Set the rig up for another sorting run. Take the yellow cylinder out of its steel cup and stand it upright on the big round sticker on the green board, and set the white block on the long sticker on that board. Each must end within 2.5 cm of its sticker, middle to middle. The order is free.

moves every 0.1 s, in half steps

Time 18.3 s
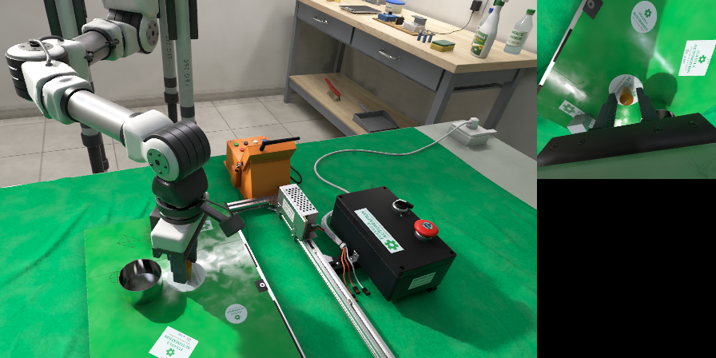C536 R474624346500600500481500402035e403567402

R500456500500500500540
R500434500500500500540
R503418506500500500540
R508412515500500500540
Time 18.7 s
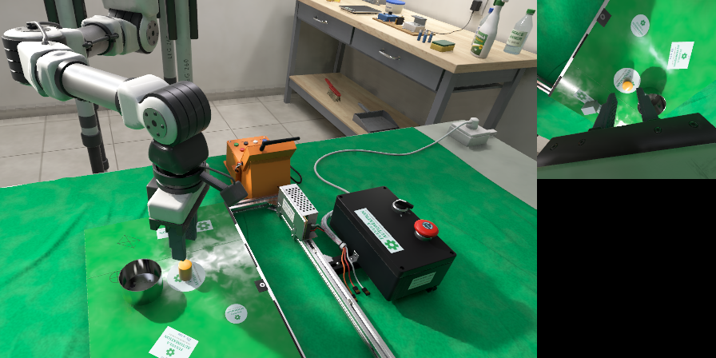C536 R474609347500600500481500402042e404560403

R515416527500500500540
R520426538500500500540
R518444538500500500540
R513462529500500500535
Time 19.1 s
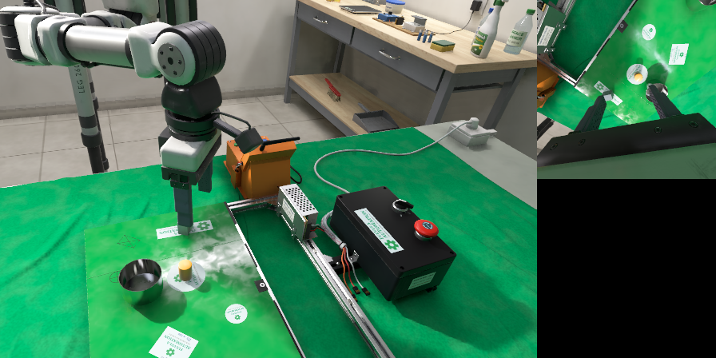C536 R478595354500600499481499402080e404552404

R510480519
R505492510
hold
hold
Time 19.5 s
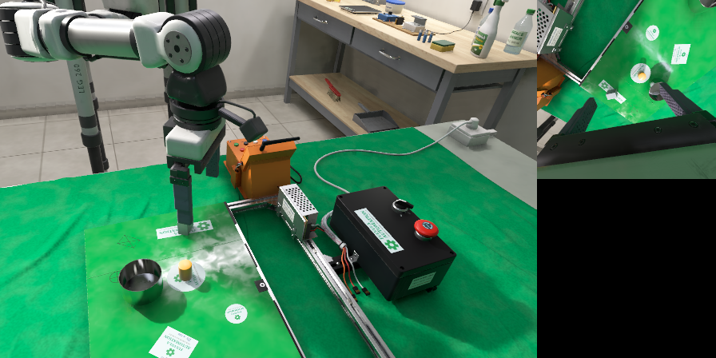C536 R479593356500600500481500402110e404551404

hold
hold
hold
hold
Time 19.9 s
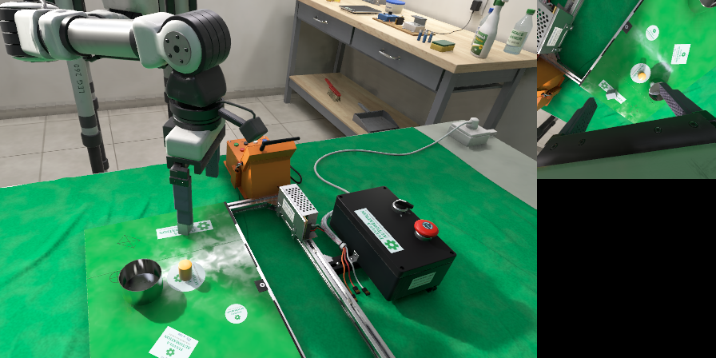C536 R479593356500600500481500402110e404551404

hold
hold
hold
hold
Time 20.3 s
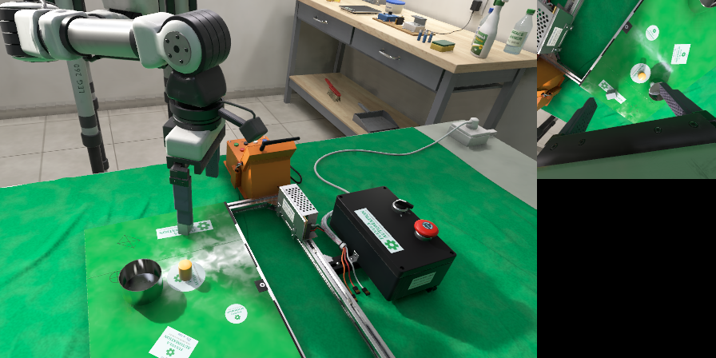C536 R479593356500600500481500402110e404551404

done
